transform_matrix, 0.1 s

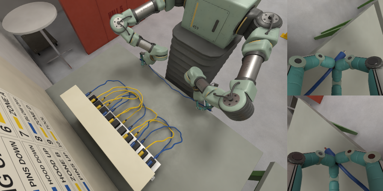R 281 -281 55, 2 -67 -75, -2 74 -67, 4, tips 0 -8 129, 10 3 133, -11 3 132. L 277 266 56, 0 67 -74, 0 74 67, 4, tips 0 8 129, 10 -3 133, -10 -2 133. Base. Camera 761 253 839, -31 -36 -88, -71 70 -3
right matrix: -1.000 -0.017 0.021 0.281 -0.027 0.745 -0.667 -0.281 -0.004 -0.667 -0.745 0.055; gripper: 0.004; thumb: 0.000 -0.008 0.129; index: 0.010 0.003 0.133; middle: -0.011 0.003 0.132
left matrix: -1.000 0.002 0.004 0.277 0.004 0.743 0.669 0.266 -0.002 0.669 -0.743 0.056; gripper: 0.004; thumb: 0.000 0.008 0.129; index: 0.010 -0.003 0.133; middle: -0.010 -0.002 0.133
base: 0.000 0.000 0.000

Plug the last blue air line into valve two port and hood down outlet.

right matrix: -1.000 -0.018 0.018 0.281 -0.025 0.743 -0.669 -0.280 -0.001 -0.669 -0.743 0.058; gripper: 0.000; thumb: 0.000 -0.007 0.129; index: -0.001 0.000 0.126; middle: 0.000 0.000 0.126
left matrix: -1.000 0.001 0.002 0.276 0.002 0.742 0.671 0.265 -0.001 0.671 -0.742 0.059; gripper: 0.000; thumb: 0.000 0.007 0.128; index: -0.001 0.000 0.125; middle: 0.000 0.000 0.126
